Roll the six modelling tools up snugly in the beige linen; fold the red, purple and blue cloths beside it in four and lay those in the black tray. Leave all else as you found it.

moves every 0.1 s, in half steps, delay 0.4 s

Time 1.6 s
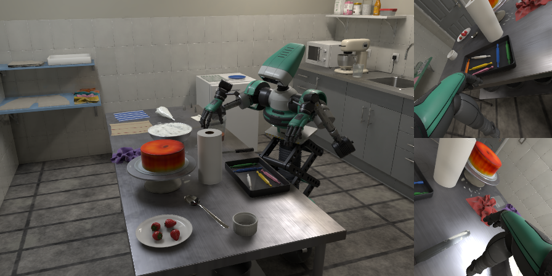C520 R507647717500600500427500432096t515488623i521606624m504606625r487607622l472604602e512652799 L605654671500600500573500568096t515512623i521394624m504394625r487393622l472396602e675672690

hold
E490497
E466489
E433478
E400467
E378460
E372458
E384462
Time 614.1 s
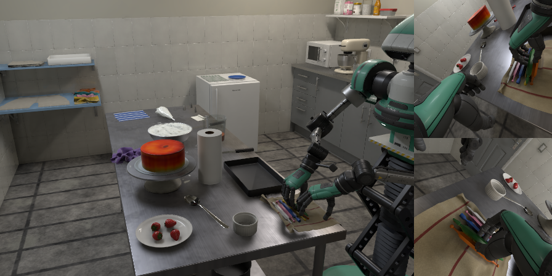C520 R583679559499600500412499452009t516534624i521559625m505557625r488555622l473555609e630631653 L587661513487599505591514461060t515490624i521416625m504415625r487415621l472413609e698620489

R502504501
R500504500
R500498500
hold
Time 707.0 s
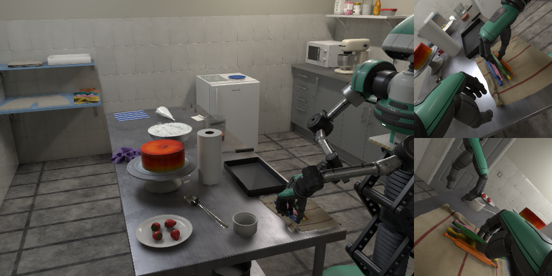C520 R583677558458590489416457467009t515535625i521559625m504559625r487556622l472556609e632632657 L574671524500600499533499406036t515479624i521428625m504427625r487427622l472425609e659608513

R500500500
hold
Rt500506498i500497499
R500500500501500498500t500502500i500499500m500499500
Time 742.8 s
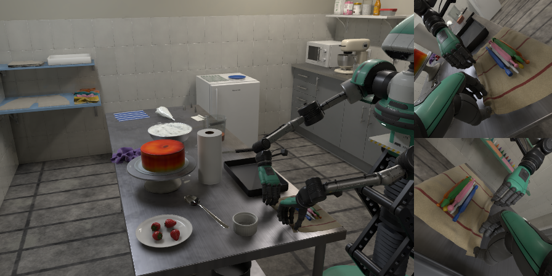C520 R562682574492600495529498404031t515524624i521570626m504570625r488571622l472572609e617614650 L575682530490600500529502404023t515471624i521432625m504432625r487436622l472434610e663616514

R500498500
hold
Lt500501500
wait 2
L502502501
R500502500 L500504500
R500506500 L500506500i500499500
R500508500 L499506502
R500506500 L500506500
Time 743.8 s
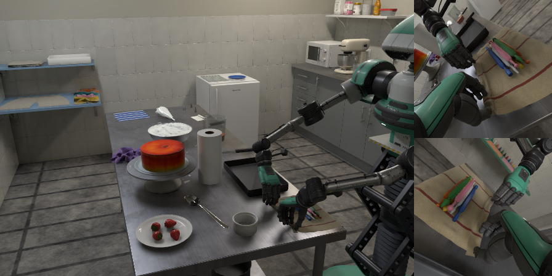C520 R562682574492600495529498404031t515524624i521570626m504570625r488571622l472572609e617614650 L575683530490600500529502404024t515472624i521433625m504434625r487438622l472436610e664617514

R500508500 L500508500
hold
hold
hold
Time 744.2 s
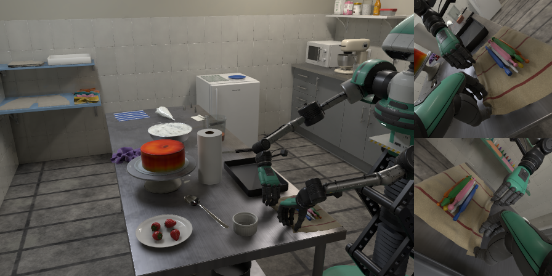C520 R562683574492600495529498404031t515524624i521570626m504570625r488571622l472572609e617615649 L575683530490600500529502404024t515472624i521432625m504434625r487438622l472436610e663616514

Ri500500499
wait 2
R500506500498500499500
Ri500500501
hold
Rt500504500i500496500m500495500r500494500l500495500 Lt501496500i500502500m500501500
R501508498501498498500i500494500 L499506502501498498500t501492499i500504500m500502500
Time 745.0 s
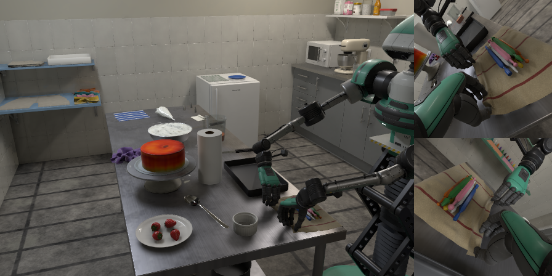C520 R562683574492600495529498404031t515524624i521570625m504570625r488571622l472572609e617615649 L575683530490600499529502404024t515472624i521433625m504434625r487438622l472436610e663616515

R501508496t500504500i500494500m500495500r500494500l500495500 L499506504t501490498i500505499m500502499
R502506494t501504500i500495500m500495500r500494500l500495500 L498508506t501492498i500505499m500503499r500501500l500501500
R502506494i500494500m500495500r500494500l500495500 L499506504i500504499r500502500l500502500
R503506492t501504501i500494500m500495500r500494499l500495500 L499506504
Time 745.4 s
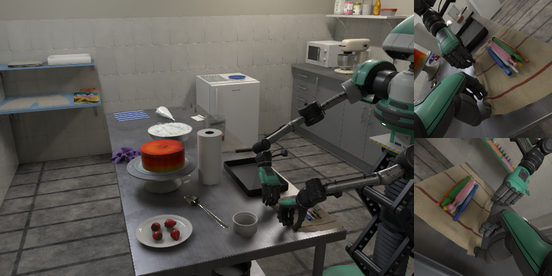C520 R562683574492600495530498404025t514526624i521567625m504566625r488566622l472569609e617615649 L575683530491600499529502404020t515469623i521434625m504435625r487438622l472436610e663616515

R503508492i500494500m500495500r500494499l500495500 L498506506t500499500m500501500
R503508492t500504500i500494500m500495500r500494500l500495500 L496506505t500499500r500501500
R505508493t501506500i500493500m500494500l500495500 L496506505m500501500l500501500
R504508495t501506500i500493500m500494500r500495500l500495500 L498506506t500499500i500500501m500501500r500501500
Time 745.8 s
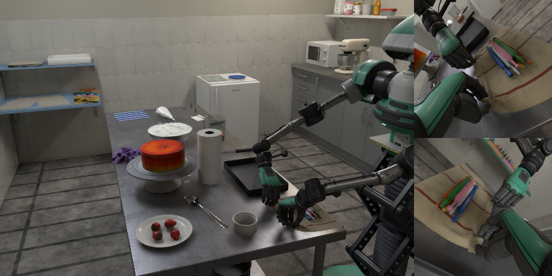C520 R562683573492600495530498405015t515530624i521560626m504560626r488559622l472563609e617614648 L575684531491600500530503405008t516461621i521439624m504437624r487440622l472437610e662616515

R501508496t501506500i500493499m500494500r500494500l501495500 L498508506t500499500m500501500
Rt501506499i500494498m500494499l501495500 Lt500498500m500501500r500501500l500501500
Rm500494499r500496500l500495500 Li500499501m500502500r500501500l500502500
Rt501507498i499495499m500498499l500496500 Lt500498500r500502500
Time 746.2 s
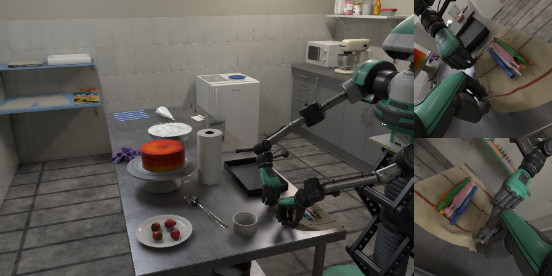C520 R563683571492600495530498405003t514535625i521552626m504554626r488553622l472556609e617615647 L574684532491600500530502405006t516461622i521441623m504438624r487441622l472438610e662616516

Rt502512497i499493498m500498498 Li500500501
Rt502514496i499491497m501497498 Lt500498500m500501500r500502500l501501500
Lt500497500m500502500l501502500
Li500501500
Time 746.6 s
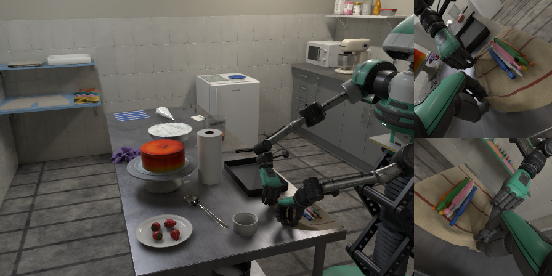C520 R563683571492600495530498405000t514536625i521550626m504550626r487547622l472550609e617614646 L574684533491600500530503405002t516459622i521443623m504440624r488442622l472440610e662616517

Rt502514496m500495498 Lm500502500r500502500l500502500
Lt501496499i500502500m500502500
Lr500502500l500502500
R500506500497500501500i499492497 L501508498500500500500
R500502500499498504500 L502506501499500504500t500495498i500502499r500501500
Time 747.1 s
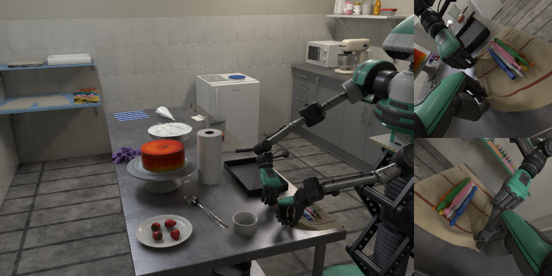C520 R563683571492600495530498405000t513537625i522549625m504551626r487547622l472549609e617615646 L574684533491600500530503405000t516459622i521444624m504443624r488445622l473443610e662616517

R502500501498498506500 L502502501498500506500i500503499m500501499r500501500
R501498498498498506500i498492497 L503500499497498508500
R500494500497498508500 L503498499497498508500m500501500
R502492501497498508500 L502494501497498508500
R504494501498500506500 L501494503498500506500
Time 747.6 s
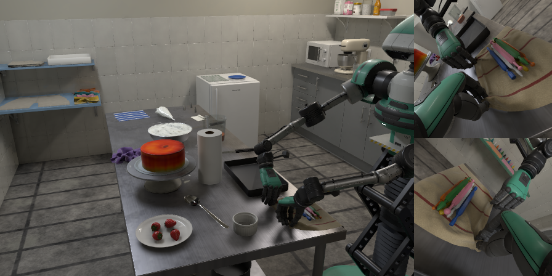C520 R563683571490599494531497405000t513537625i522549625m504551626r487547622l472549609e618615648 L574684533489599499530503405000t516459622i521444624m504443624r488446622l473444610e664618515

hold
R500500500
hold
hold
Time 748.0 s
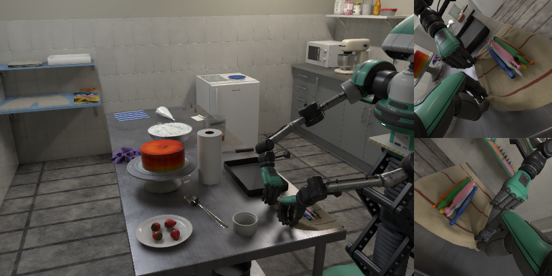C520 R563682571485599492532497405000t513537625i521549625m504550626r487547622l472549609e618616652 L574683533484599497531503405000t515458622i521444624m504444624r488447622l473444610e667620512

hold
hold
hold
R498500499
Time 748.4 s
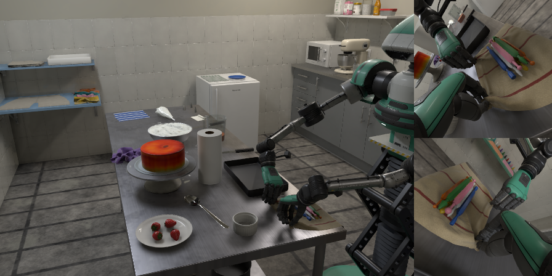C520 R563682571485599492532497405000t513537625i521549625m504550626r487547622l472549609e618616652 L574683533483599497530503405000t515458622i521444624m504444624r488447622l473444610e668620512

R496500501499498502500 L498500499499500502500
R496498501 L496500499
R493498502499500502500 L496500499499498502500
R492498499499500502500 L496498501499498502500
R492500499499500504500 L496498499499500504500
R492500499 L496498499499500504500
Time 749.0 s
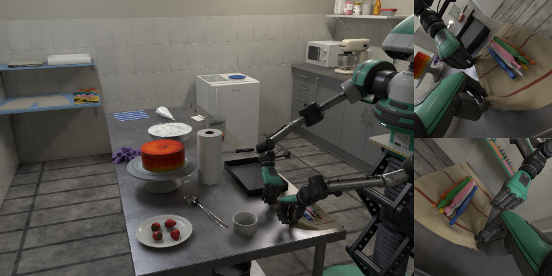C520 R562682571484598492533497405000t513537625i521549625m504550626r487547622l472549609e618616652 L574683533482598497530502405000t515458622i521444624m504444624r488447622l473444610e667620512

R493500502499500502500 L496500499
R493500502499498502500 L496500501499498502500
R493500502499498504500 L496498501
R491500501 L496498499499500504500
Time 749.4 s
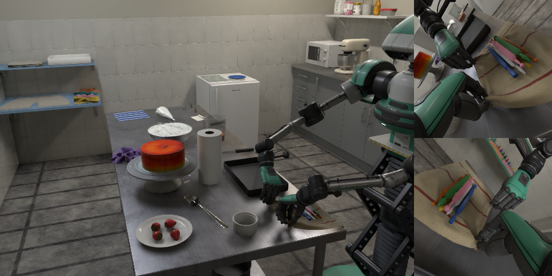C520 R560682571482598491532497405000t513537625i521549625m504550626r487547622l472549609e618616651 L573682532480598496531502405000t515458622i521444624m504444624r488447622l473444610e668620512

R492500499499500502500 L494498498
R492498499499500502500 L496498501499500502500
R494498500499500504500 L495498502499498502500
R493498502 L495498502499498504500
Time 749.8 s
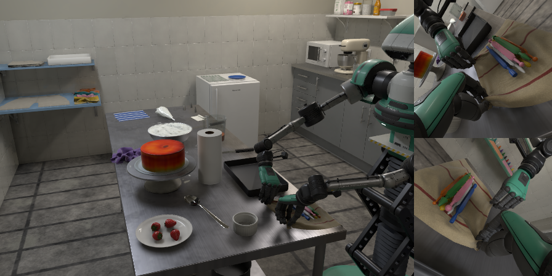C520 R558682571481598490533497406000t513537625i521549625m504550626r487547622l472549609e618615650 L571682532478598495531503405000t515458622i521443624m504444624r488447622l473444610e668620512

R493500502499500502500 L496500501
R494498500499498502500 L496500499499500502500
L498500499
R497498501
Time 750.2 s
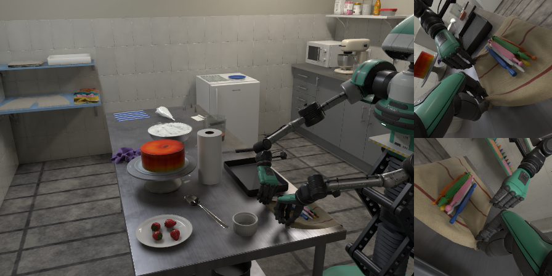C520 R557682571479597489533497406000t513537625i521549625m504550626r487547622l472549609e618615649 L570682533477597495532502405000t515458622i521443624m504444624r488447622l473444610e667620512

hold
hold
R500500500
hold
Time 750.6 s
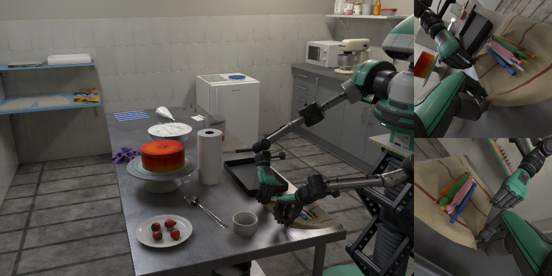C520 R556681571478597489534497406000t513537625i521549625m504550626r487547622l472549609e618615649 L570682532476597494532503405000t515458622i521443624m504444624r488447622l473444610e667620513

L500498500
R502496501499498502500 L502494501499498502500
R506490502498496506500 L506488502498494506500
R509486505497494508500 L511482504497492508500
R513482507499492510500 L513474507497490509500
R513480507497492509500 L516472508497492509500
R514480507497494509500 L516472508497494509500
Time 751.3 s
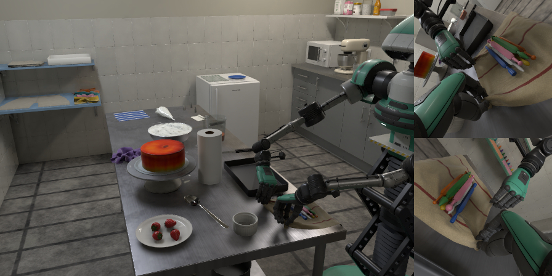C520 R556681571478597488535497406000t513538625i521549625m504550626r487547622l472549609e618615650 L570681533475597494533503406000t515458622i521443624m504444624r488447622l473444610e669621511

R514480507497498508500 L518474508497498508500
R516480508497500508500 L520476509497500508500
R518480508495500507500 L520476509497500509500
R520482509495500509500 L521478507497500509500
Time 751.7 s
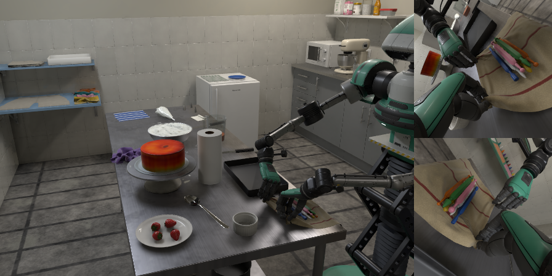C520 R559677572471594485540498409000t513538625i521549625m504550626r487547622l472549609e619616657 L573675534469594489539503408000t515458622i521443624m504444624r488447622l473444610e677624506

R520484509497500509500 L523480508497500509500
R523486508497500509500 L526484511495500509500
R523486508494498511500e510494539 L528486512494500511500
R526490511494498511500 L528488512496500511500
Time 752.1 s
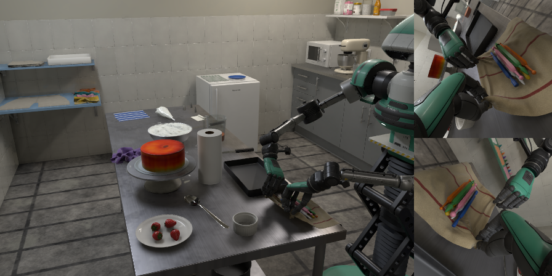C520 R562673573466593483541498409000t513538625i521549625m504550626r487547622l472549609e620616665 L576671535463592487539503408000t515458622i521443624m504444624r488447622l473444610e683626502

R525492513496500511500 L529490514497500509500
R525494513496500511500 L529490514497500509500
R526494511494500511500 L530494512494500511500
R526496511494500511500 L530496512494500511500
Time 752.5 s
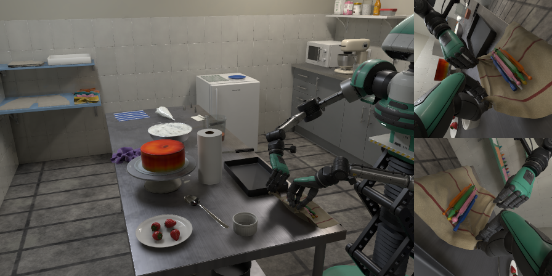C520 R566670575459589480541498409000t513538625i521549625m504550626r487547622l472549609e622615673 L581668538457589484539503408000t515458622i521443625m504444624r488447622l473444610e690627498

R526500511494500511500 L531500515494500511500
R526502509496500511500 L529502514496500511500
R521502507497500509500 L524504510497500509500
R515500505 L517504506498500506500
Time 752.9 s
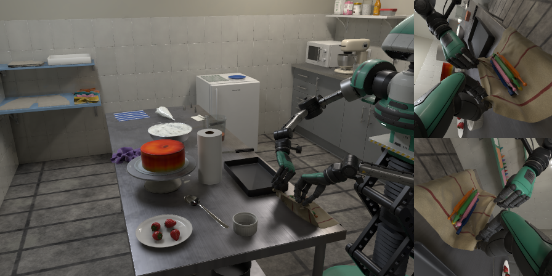C520 R571668577452584477541498409000t513538625i521549625m504550626r487547622l472549609e626615681 L587666540450585481539502408000t515458622i521443625m504444624r488447622l473444610e697628496

R508502503497500501500 L509502503
R502500501 L504500501499500502500
hold
L500500500
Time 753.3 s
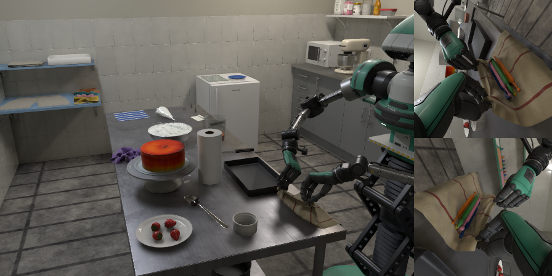C520 R576669579446580474541499409000t513538625i521549625m504550626r487547622l472549609e629615685 L593666543444580479539503408000t515458622i521443624m504444624r488447622l473444610e703629495

hold
R502500501499498504500 L502502501499500504500
R503500503497498509500 L504502501495500509500
R507504505495500515500 L508504503493500514500
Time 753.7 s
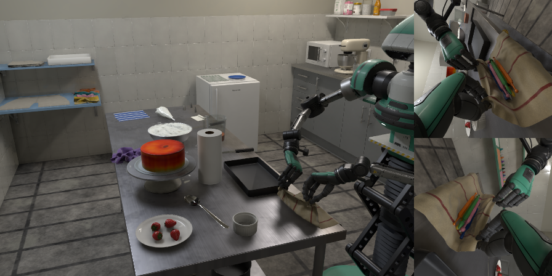C520 R576669579446580474541498409000t513538625i521549625m504550626r487547622l472549609e629615686 L593666543443579478539503408000t515458622i521443624m504444624r488447622l473444610e704630495

R509504505491500520500 L511506504492500518500
R509504505490500522500 L513506505490500522500
R508504507490500522500 L512506502490500522500
R509506505490500522500 L509506503490500522500
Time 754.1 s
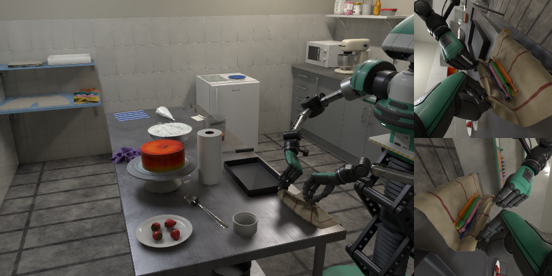C520 R576669580443577472542498409000t513538625i521549625m504550626r487547622l472549609e631616687 L593667543440577477539502408000t515458622i521443624m504444624r488447622l473444610e706630495

R507506505490498522500 L509508503488500521500
R507506505492498523500 L509508503488500521500
R507506505492500523500 L509506503490500522500
R507506505490500522500 L509506503490500522500
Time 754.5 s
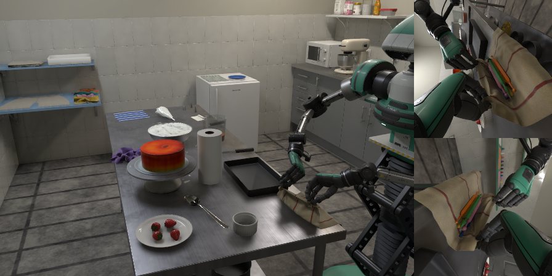C520 R578669581432565467542498409000t513538625i521550625m504550626r487547622l472549609e635617691 L595667543429565472539502408000t515458622i521443625m504444624r488447622l473444610e713633497

R507506505490500522500t503514496 L509506503490500522500
R507506505490500522500 L509506503490500522500
R509506503490502522500 L507506505490500522500
R508506503490502522500 L508508503490500522500
